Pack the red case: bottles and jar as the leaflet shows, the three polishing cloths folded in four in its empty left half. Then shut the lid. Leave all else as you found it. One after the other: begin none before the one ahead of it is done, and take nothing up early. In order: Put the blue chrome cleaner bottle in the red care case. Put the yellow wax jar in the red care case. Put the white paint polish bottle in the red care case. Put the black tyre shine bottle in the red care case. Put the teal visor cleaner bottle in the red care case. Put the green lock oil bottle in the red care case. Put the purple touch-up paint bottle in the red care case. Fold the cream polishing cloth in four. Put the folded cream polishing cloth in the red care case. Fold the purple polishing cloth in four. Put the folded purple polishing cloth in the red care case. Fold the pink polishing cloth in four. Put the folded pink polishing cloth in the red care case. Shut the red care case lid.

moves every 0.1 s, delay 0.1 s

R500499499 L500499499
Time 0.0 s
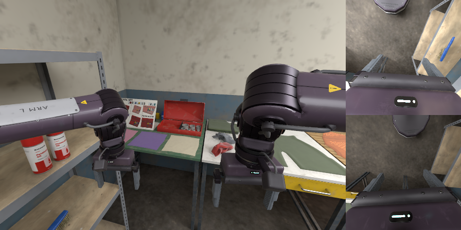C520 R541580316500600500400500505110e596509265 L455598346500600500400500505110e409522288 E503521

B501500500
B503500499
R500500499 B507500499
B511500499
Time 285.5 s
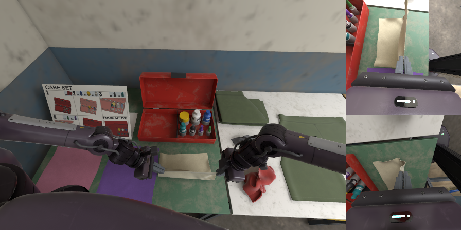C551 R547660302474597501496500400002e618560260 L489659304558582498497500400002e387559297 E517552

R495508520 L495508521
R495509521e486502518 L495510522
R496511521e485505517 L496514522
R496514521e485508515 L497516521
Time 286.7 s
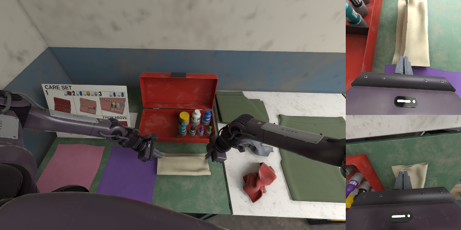C551 R542680326474597501496500400002e599570276 L485681329557582498496500400002e398567306 E517552

R500510506 L499510506
R500506504 L499506504
hold
L500500499500500501500
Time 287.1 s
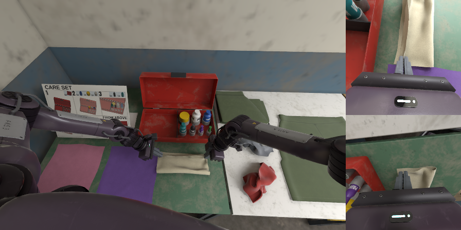C551 R542684329474597501496500400002e595573278 L485685331557582498496500400002e401570308 E517552

L500500499
hold
hold
L500500503
R501500500500499500514 L500500506500500500515
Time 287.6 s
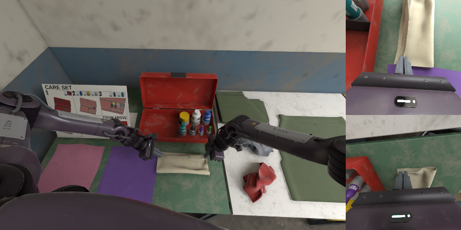C551 R542684329474597501496500400002e595573278 L485685332557582498496500400002e402570308 E517552

R501500501500499500508 L500500505500500500508
R501499501500500500518 L500500503500499500518
R500499501 L500500503
R500499502 L501499503
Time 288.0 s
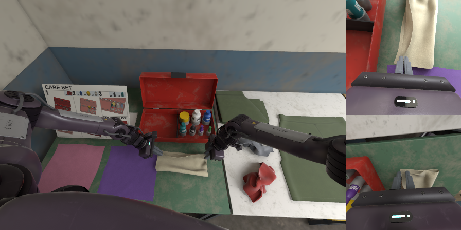C551 R542684330474597501497500400016e595573278 L485685334557582498497499400002e402570309 E517552

R500499504 L502498502
R500498506 L502497503e505497505
R500498506 L502497503
R501497505 L501496504
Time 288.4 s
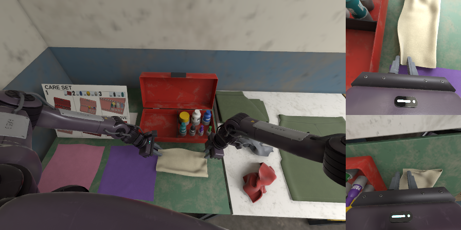C551 R542684332474597501497500400020e593573279 L485685335557582498497499400020e403570309 E517552

R502492503 L498491501
R503485501 L496485500
R503482500 L495483498
R504482499500500500505 L495484497500500501504
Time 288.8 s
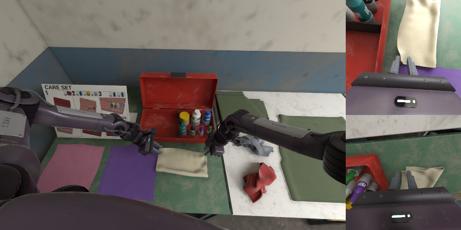C551 R543680334474597501497500400020e594571279 L484681336557582498497500400020e401567309 E517552

R507485496500500501500e507490499 L498487498500498502500
R510487493500500502507 L501491498500495503500
R515485489500500504500 L504490497499491504500
R520481486500500505508 L505488495499488506500
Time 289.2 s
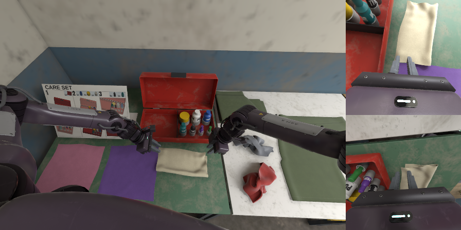C551 R545674333473596501496500400022e598567278 L483676336555583500501500400020e399564307 E517552

R522480484500500505500 L505486494499487507500
R522482483500500504503 L505486494499487507500
R523486483500500503500 L504487494499487507500
R524489482500500503500 L505488495499487507500
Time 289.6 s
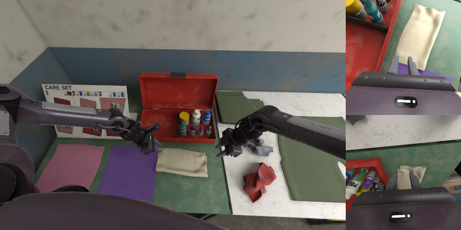C551 R553667328467594501496500400033e609563269 L484671335548588507517499402024e397562307 E517552

R525491481 L507489495499487507506
R526493480500500502505e516492479 L509490494498487506504
R526494480500500502500e514490480 L514493494497487505500
R526493480500500502500e513493479 L517496493497487504505
